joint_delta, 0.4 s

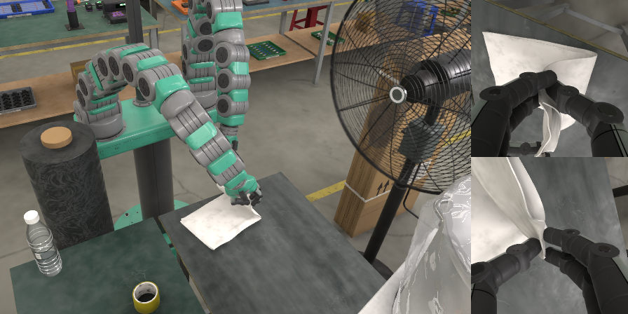R joints -6 17 -1 15 34 24 -73, 690 42 111, -9 51 -86, 37 82 44, 0, tips 0 -16 144, 12 1 145, -12 0 146. L joints -14 6 0 31 31 8 -90, 544 24 106, 24 -27 -93, -17 93 -32, 0, tips 0 5 145, 12 -1 145, -12 -7 147. Camera 1355 -520 989, -62 46 -63, 55 83 6

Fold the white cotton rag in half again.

R535516548493492519393500t500511496i500491496m500489495 L417527359457501540754500t500485492i500508496m500514494
